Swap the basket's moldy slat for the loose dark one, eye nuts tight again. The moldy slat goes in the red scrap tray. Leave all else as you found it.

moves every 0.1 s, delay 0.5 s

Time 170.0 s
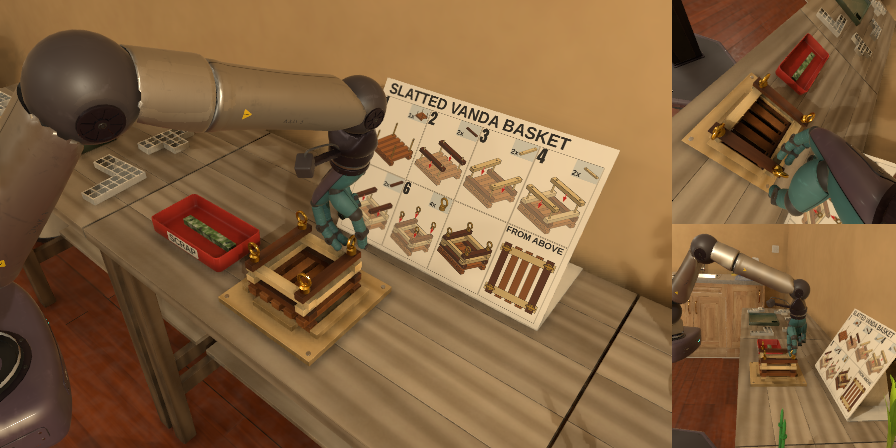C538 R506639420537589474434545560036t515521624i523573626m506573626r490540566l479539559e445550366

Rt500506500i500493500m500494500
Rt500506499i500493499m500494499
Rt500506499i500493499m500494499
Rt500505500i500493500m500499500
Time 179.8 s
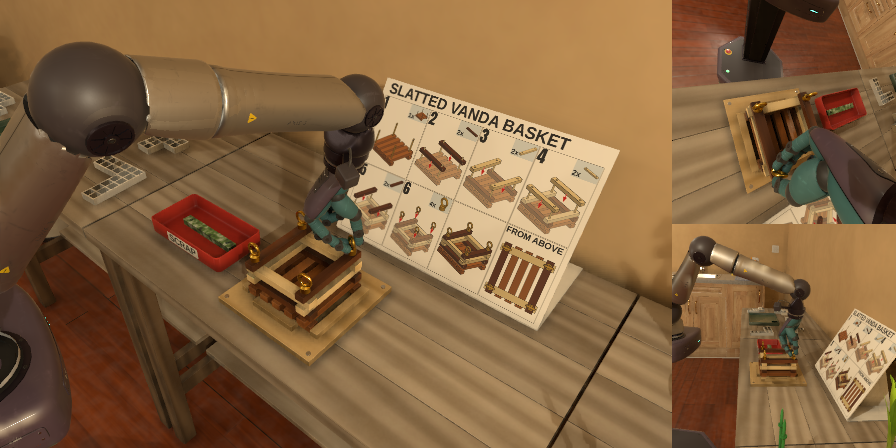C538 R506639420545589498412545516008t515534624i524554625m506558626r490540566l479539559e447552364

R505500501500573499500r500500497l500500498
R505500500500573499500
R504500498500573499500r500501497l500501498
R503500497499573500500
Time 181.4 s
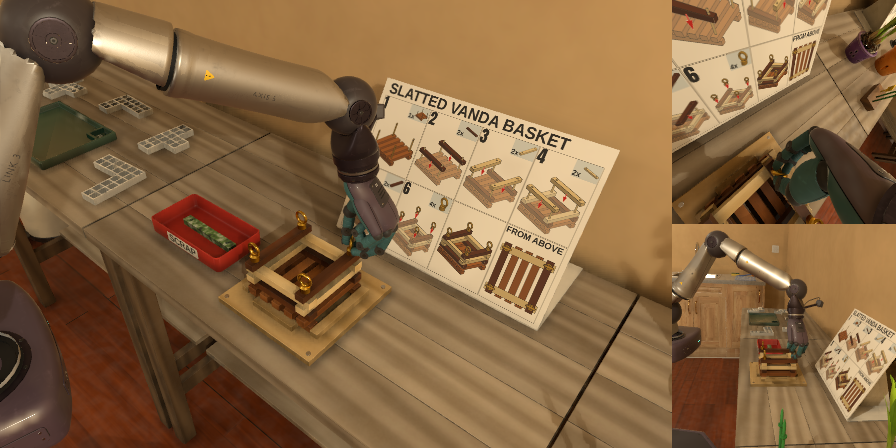C538 R508639419458589517578545457004t515536624i524554626m506557625r490543556l478542551e430546390

R493500502501573501500
R494500503501573501500
R495501504501573501500
R495501504501572500500
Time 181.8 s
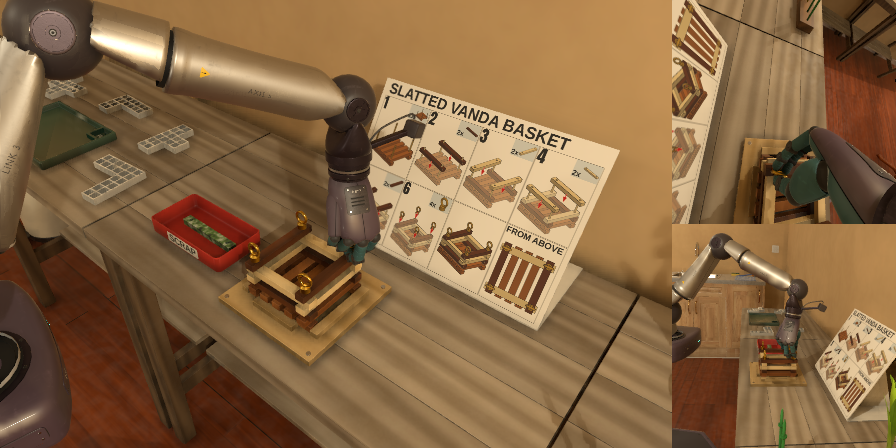C538 R507639419487589543518545412004t515536623i525554626m506557625r490543556l478542551e427548397

R497500503502554500500
R498500502502530500500
hold
Rt502515495i497491495
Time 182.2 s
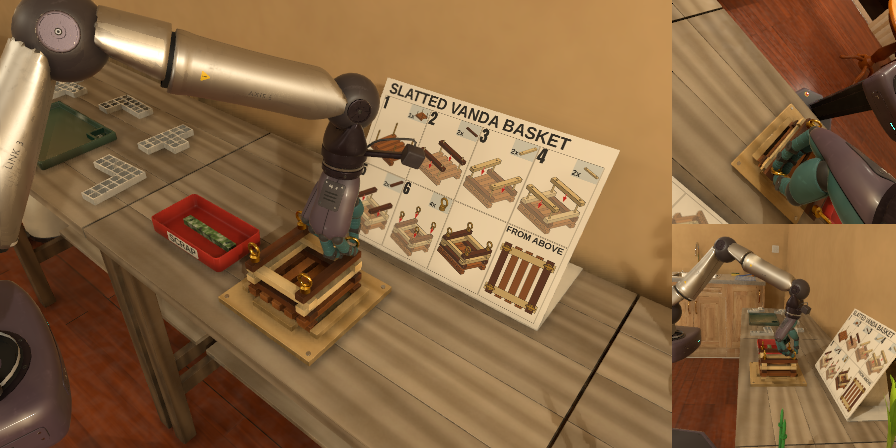C538 R506639419524589538445545430004t515536623i525554626m506557625r490543556l478542551e426550402

R500500499
hold
R500500499500500499500
Rt501512496i497491497m500494497
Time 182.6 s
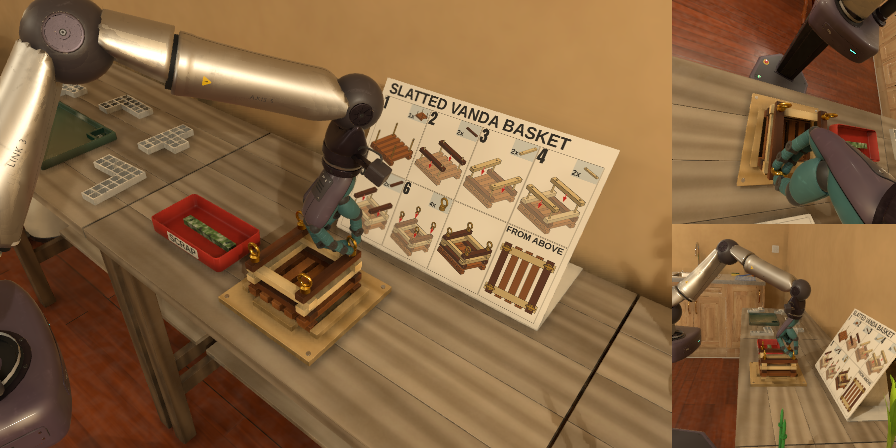C538 R506639420541589519415545471004t515536623i525554626m506557625r490543556l478542551e426552405

Rt500505499i499496499m500497499
R500500499501498499500t500499500i500501500m500501500
R500499498501490499500t500497500i500503500m500503500
R501498498501480500500t500496500i500505500m500505500
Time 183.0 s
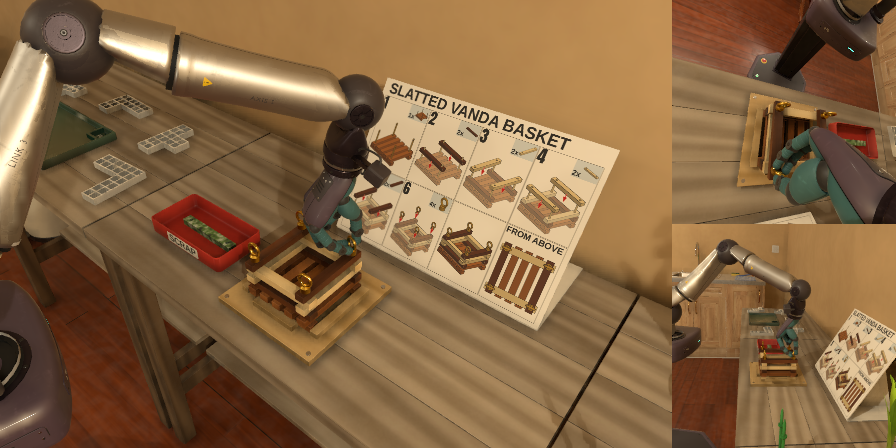C538 R506639420541589519415545472004t515536624i524555625m506556625r490543556l478542551e426552405

R502497497500463500500t500485500i501516500m500515500r500498504l501499503
R503496496500446500500t500488500i500518500l500499503
R504496496500434500500t500492500i499511500r500498507l501498506
R505497496500429500500i499503500l500499504
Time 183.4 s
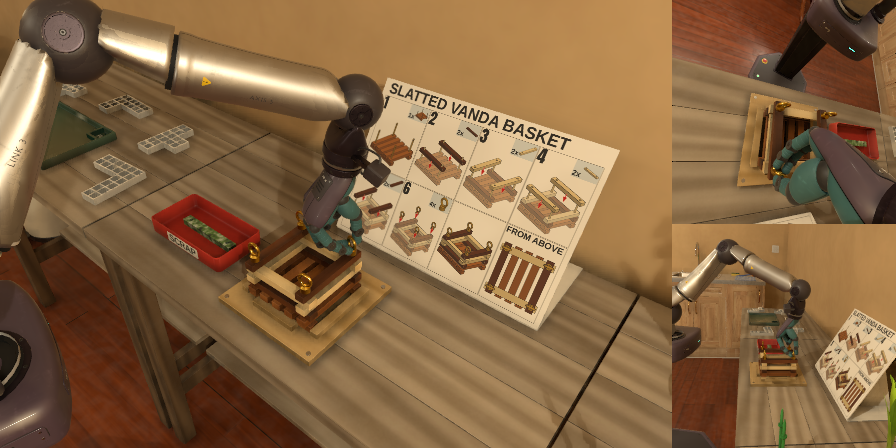C538 R506639420541589520416545471007t515535624i524556625m506557625r490543556l478542551e426552405

R505498498500428500500r500500504l500500502
R506500499500427500500r500500502l500500502
R505500500500427500500r500500502
R505499501500427499500
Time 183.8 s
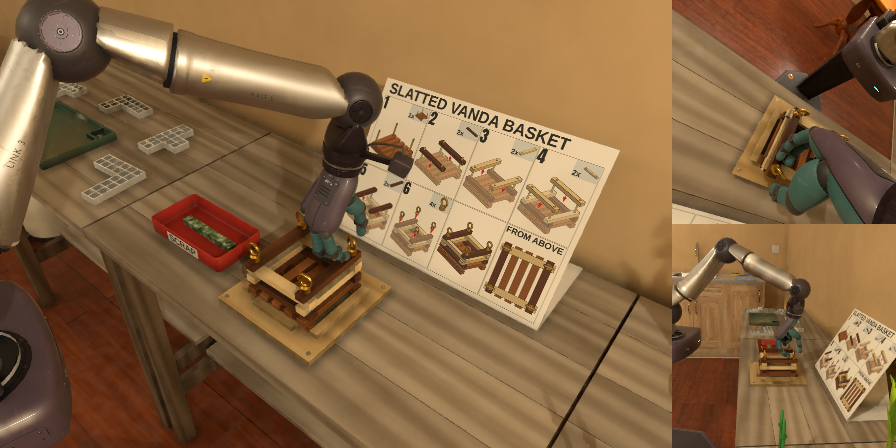C538 R506638420531589534432545443032t515523624i525570625m506570625r490541559l478541553e426551403

R504499503500427499500l501500501
R503499504500427499500r500500501l501500501
R502499504500427500500
R501499504500427500500
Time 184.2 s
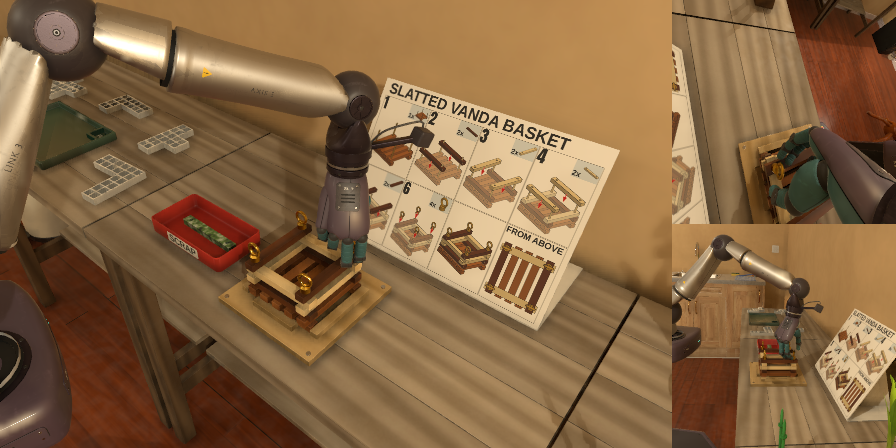C538 R507638420490589545507546411037t515521624i524573625m506573625r490541564l478539558e427549399

R500499505500426500500
R498499505500426499500
R497499504500427499500
R496499504501427499500
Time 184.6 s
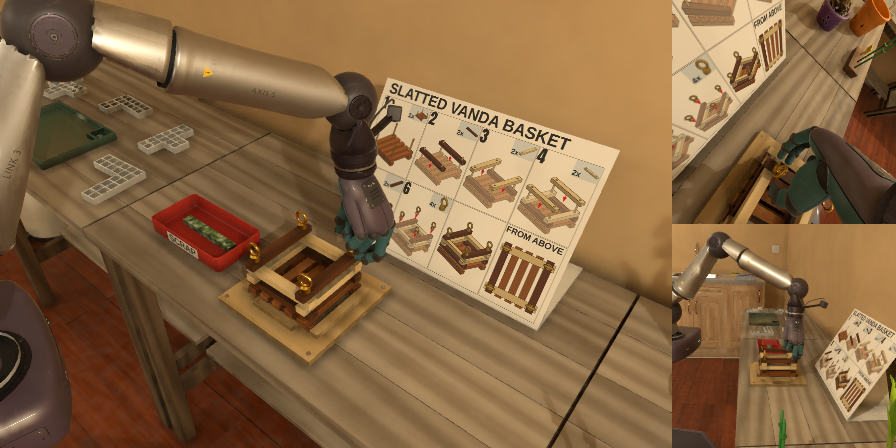C538 R507638420459589522572546448037t515521624i524573625m506573625r490541566l479539559e429546393

R495499503501427500500
R495499502501427500500
R494500500500427500500
R494500499500427500500e517507476
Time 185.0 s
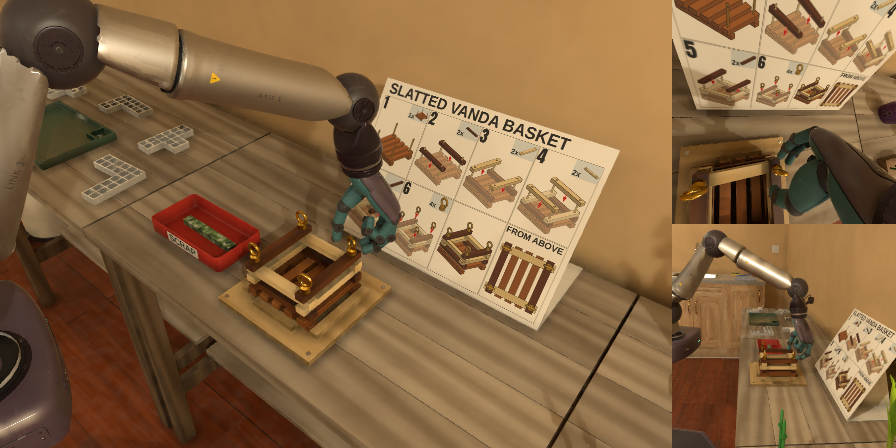C538 R507638421457589482586546522037t515521624i524573625m506573625r490541566l479539559e432545386

R494500498500427500500
R494499497501427500500
R494499496501427501500
R495499495500426501500
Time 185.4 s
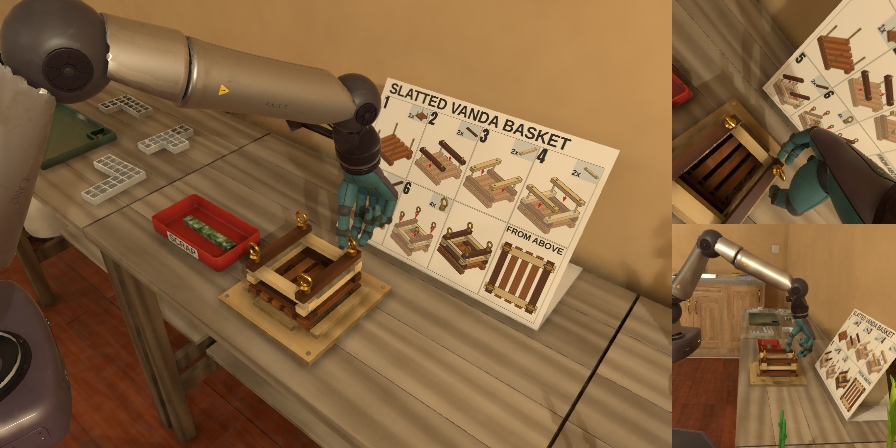C538 R507638421485589456539546580037t515521624i524573625m506573625r490541566l479539559e436546378

R497500495500426500500
R498501494500427500500
R499502494500427500500
R500503494500429501500
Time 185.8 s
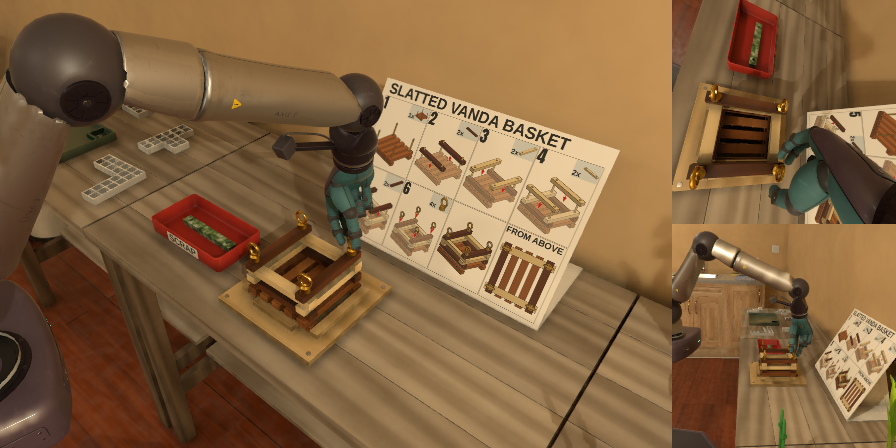C538 R506638421524589461464546581037t515521624i524573625m506573625r490541566l479539559e442548370

R500502495500446501500
R500501497500470501500
hold
hold
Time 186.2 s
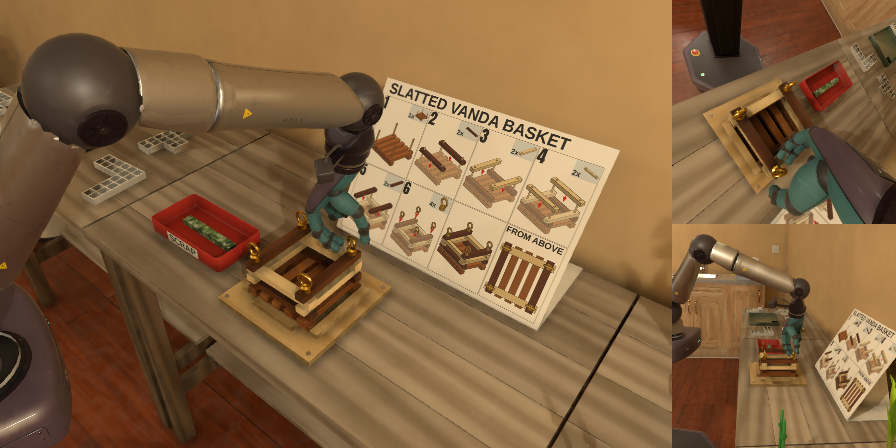C538 R506638420546589493415546524037t515521624i524573625m506573625r490541566l479539559e446550365

hold
hold
Rt500504500i500496500m500495500
hold
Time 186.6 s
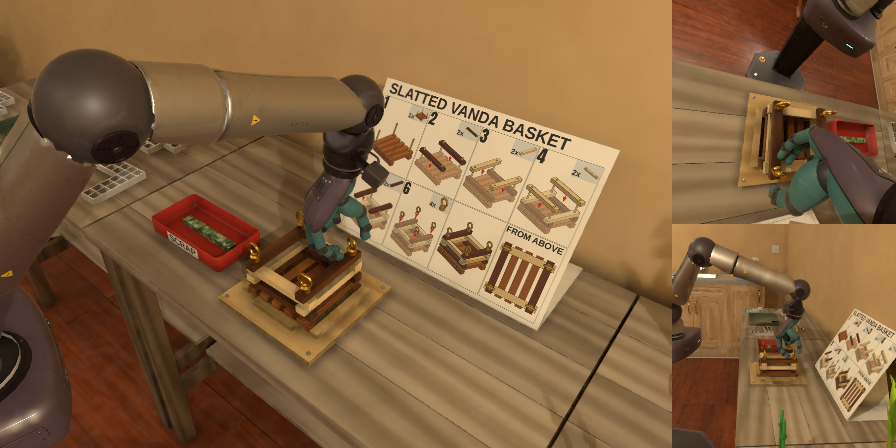C538 R506639420541589519415545474037t515521624i524573625m506573625r490541566l479539559e448553362

Rt500504500i500496500m500495500
Rt500503500i500496500m500495500
Rt500503500i500496500m500495500
Rt500503500i500496500m500495500
Rt500503500i500496500m500495500
